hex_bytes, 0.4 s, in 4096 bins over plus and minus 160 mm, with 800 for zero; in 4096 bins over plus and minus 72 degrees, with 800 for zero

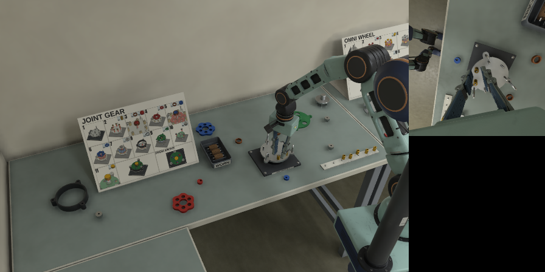R 270 1134 1154, 0 100 1, -80 -1 60, 25. Base. Camera 1224, -2 67 74, 100 2 0

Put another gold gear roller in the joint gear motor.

5425315DB80980885ED0B800800800
